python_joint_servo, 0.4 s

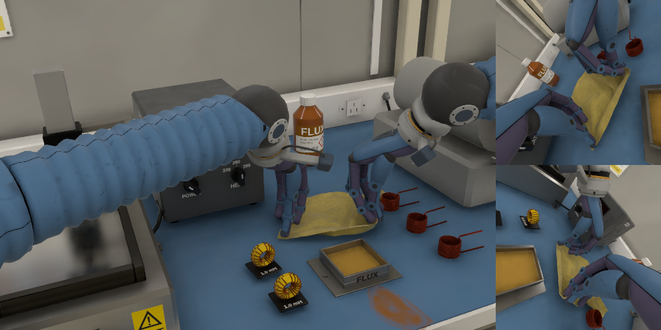R joints 110 47 -104 113 -111 52 -136, 736 -122 36, 0 0 -100, 85 53 0, 0, tips 12 35 143, 24 41 142, 6 45 143, -11 42 138. L joints 99 32 -91 98 73 -58 29, 795 2 18, -3 4 -100, -74 67 5, 26, tips 15 -21 145, 23 -62 142, 6 -62 142, -11 -63 137. Torso joints 226. Camera 144 291 463, 86 -29 -43, -35 -94 -5
right.servo_j([1.921, 0.815, -1.817, 1.974, -1.933, 0.905, -2.380])
right.gripper.move(0.000)
right.move_thumb(0.012, 0.035, 0.143)
right.move_index(0.024, 0.041, 0.142)
right.move_middle(0.006, 0.045, 0.143)
right.move_ring(-0.011, 0.042, 0.138)
left.servo_j([1.721, 0.564, -1.589, 1.712, 1.277, -1.010, 0.501])
left.gripper.move(0.026)
left.move_thumb(0.015, -0.021, 0.145)
left.move_index(0.023, -0.062, 0.142)
left.move_middle(0.006, -0.062, 0.142)
left.move_ring(-0.011, -0.063, 0.137)
torso.move(0.226)

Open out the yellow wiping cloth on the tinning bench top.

right.servo_j([1.927, 0.812, -1.826, 1.972, -1.932, 0.899, -2.378])
right.move_thumb(0.017, 0.060, 0.140)
right.move_index(0.019, 0.029, 0.136)
right.move_middle(0.006, 0.037, 0.139)
left.servo_j([1.711, 0.563, -1.593, 1.710, 1.266, -1.002, 0.503])
left.gripper.move(0.027)
left.move_thumb(0.015, -0.020, 0.145)
left.move_middle(0.006, -0.063, 0.142)
left.move_ring(-0.011, -0.063, 0.138)
torso.move(0.227)
